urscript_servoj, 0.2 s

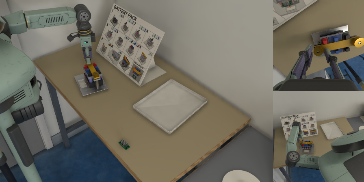R joints -71 111 89 102 69 87 -167, 692 152 116, 0 0 -100, -68 -73 0, 38. Torso joints 620. Base. Camera -98 -732 925, 60 44 -67, 59 -81 0
servoj([-1.2475, 1.9460, 1.5510, 1.7862, 1.1996, 1.5132, -2.9205])
rq_move(174)
set_torso([0.620])
set_base([0.000, 0.000, 0.0000])

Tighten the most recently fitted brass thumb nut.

servoj([-1.2476, 1.9471, 1.5506, 1.7886, 1.2021, 1.5116, -2.9221])
set_base([0.000, 0.000, 0.0003])
